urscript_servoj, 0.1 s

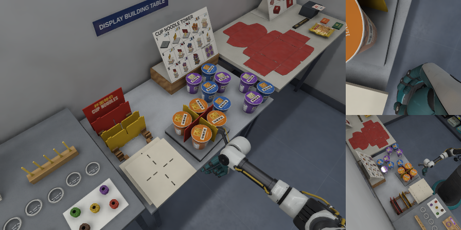R joints -9 35 92 50 -73 109, 357 -361 73, 34 75 -57, -16 -55 -82, 22, tips 15 29 124, 23 66 125, 6 66 125, -10 40 66, -21 39 60. Torso joints 430. Base. Camera 184 -14 975, 45 -40 -80, -67 -74 0
servoj([-0.1543, 0.6079, 1.6125, 0.8748, -1.2754, 1.9065])
rq_move(196)
set_thumb([0.015, 0.029, 0.124])
set_index([0.023, 0.066, 0.125])
set_middle([0.006, 0.066, 0.125])
set_ring([-0.010, 0.040, 0.066])
set_little([-0.021, 0.039, 0.060])
set_torso([0.430])
set_base([0.000, 0.000, 0.0000])

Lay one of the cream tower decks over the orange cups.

servoj([-0.2089, 0.5832, 1.6142, 0.9318, -1.1507, 1.9930])
rq_move(195)
set_thumb([0.015, 0.028, 0.124])
set_ring([-0.010, 0.040, 0.067])
set_base([0.000, 0.000, -0.0002])
